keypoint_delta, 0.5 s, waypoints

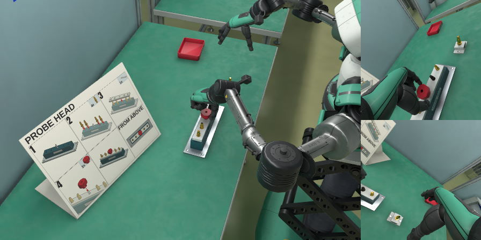R 207 815 1193, 0 100 0, -92 0 40, 96, tips 15 -12 123, 21 106 124, 4 106 125, -13 107 122, -28 104 102. L 93 946 968, 0 100 1, 58 1 -82, 28, tips 15 -17 125, 15 -76 125, 6 -44 74, -10 -40 66, -22 -40 59. Base. Camera 1036, 0 71 70, 100 0 0

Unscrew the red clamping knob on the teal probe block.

R500500500 L500500499474501488525500515t500500500i500500500m499500499r500500500l500500500 B500500500
